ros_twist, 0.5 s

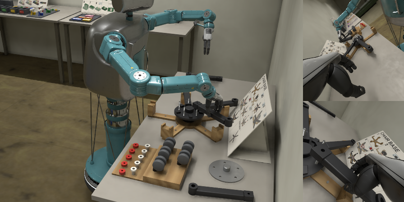R 611 -245 127, 0 0 -100, 59 81 0, 28, tips 16 23 124, 24 66 126, 6 66 125. L 466 344 240, 1 0 -100, -26 97 0, 54, tips 16 -12 125, 24 -81 126, 6 -81 126. Base. Camera 751 -1742 941, -26 85 -46, 95 30 2

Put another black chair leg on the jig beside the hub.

right_twist: {linear: {x: 0.000, y: 0.000, z: -0.010}, angular: {x: 0.00, y: 0.00, z: 0.00}}
right_gripper: {position: 0.013}
right_thumb: {thumb_x: 0.000, thumb_y: 0.000, thumb_z: 0.000}
right_index: {index_x: 0.000, index_y: 0.000, index_z: 0.000}
right_middle: {middle_x: 0.000, middle_y: 0.000, middle_z: 0.000}
left_twist: {linear: {x: 0.000, y: 0.000, z: 0.000}, angular: {x: 0.00, y: 0.00, z: 0.00}}
left_gripper: {position: 0.055}
left_thumb: {thumb_x: 0.000, thumb_y: 0.000, thumb_z: 0.000}
left_index: {index_x: 0.000, index_y: 0.000, index_z: 0.000}
left_middle: {middle_x: 0.000, middle_y: 0.000, middle_z: 0.000}
cmd_vel: {linear: {x: 0.000, y: 0.000}, angular: {z: 0.000}}
